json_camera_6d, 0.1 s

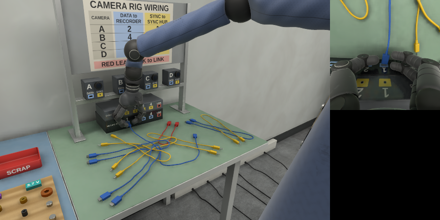R -172 68 1049, -14 89 43, -81 15 -56, 27, tips 0 -26 159, 15 24 160, -15 24 160. Base. Camera 1296, 2 -93 -38
{"arm": {"position": [-0.172, 0.068, 1.049], "rotation": [0.564, 0.432, -0.704, -0.813, 0.146, -0.563], "gripper": 0.027, "thumb": [0.000, -0.026, 0.159], "index": [0.015, 0.024, 0.160], "middle": [-0.015, 0.024, 0.160]}, "base": [0.000, 0.000, 0.000]}

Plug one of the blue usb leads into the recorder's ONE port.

{"arm": {"position": [-0.168, 0.074, 1.044], "rotation": [0.550, 0.439, -0.711, -0.818, 0.110, -0.564], "gripper": 0.018, "thumb": [0.000, -0.021, 0.157], "index": [0.015, 0.021, 0.159], "middle": [-0.015, 0.021, 0.159]}, "base": [0.000, 0.000, 0.000]}
